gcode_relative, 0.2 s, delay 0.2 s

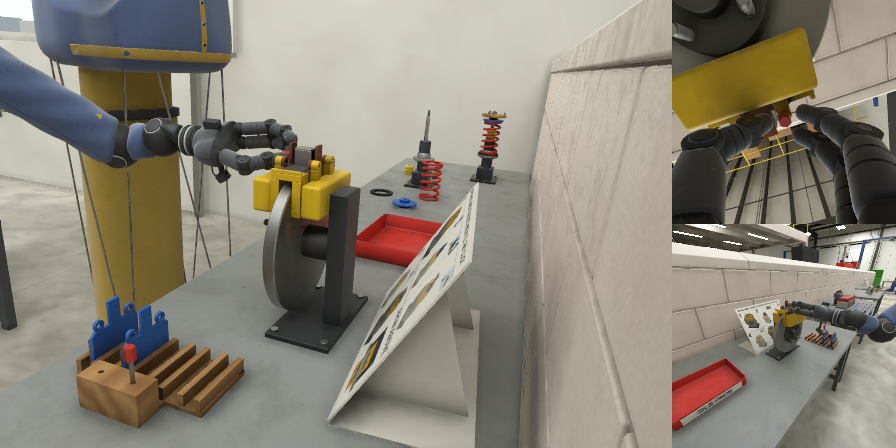R 740 -230 302, 95 30 1, -28 88 38, 24, tips 0 -24 176, 15 23 178, -15 22 178. Base. Camera 1348 -890 463, -56 77 -31, 80 60 6

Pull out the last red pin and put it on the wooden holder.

G91 G1 X0.3 Y0.1 Z-0.2 A0.0 B0.0 C0.0 S14.4
M100 (thumb) 0.0 5.0 0.0
M100 (index) 0.0 -6.6 0.3
M100 (middle) 0.0 -4.4 0.6
